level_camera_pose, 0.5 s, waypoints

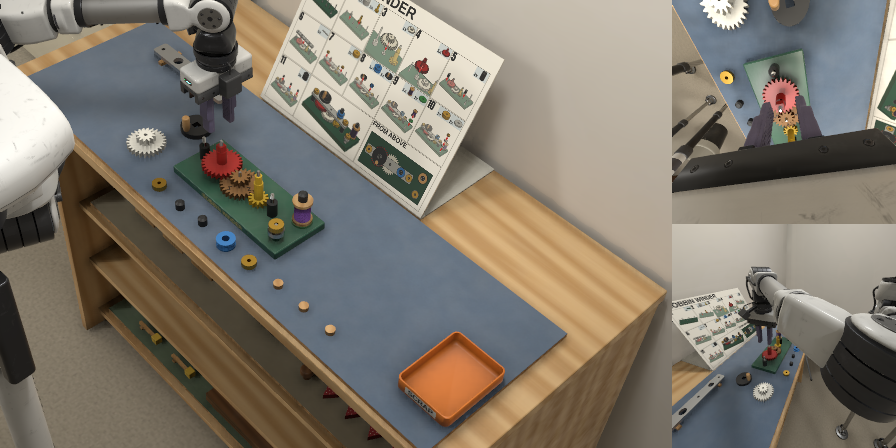R -137 1108 1296, 0 100 1, 73 0 68, 30. Base. Camera 1235, 4 72 69, 100 -5 0
R466777574500600501573500568030 B500500500

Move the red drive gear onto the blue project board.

R467788569500600500573500568030
